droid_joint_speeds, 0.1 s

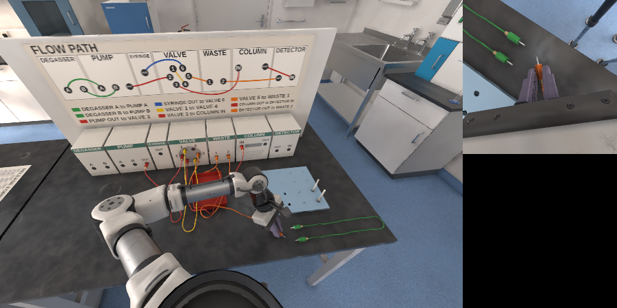R joints -47 74 103 128 -94 -71 56, 502 -205 36, -35 -36 -87, -72 70 0, 11. Torso joints 690. Base. Head -8 44. Camera 251 -11 665, 71 -10 -69, -14 -99 0

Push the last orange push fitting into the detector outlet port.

[0.02, 0.09, -0.23, 0.08, -0.18, -0.11, -0.10, 1.00, 0.000, 0.000, 0.000, 0.00, 0.00, 0.00]
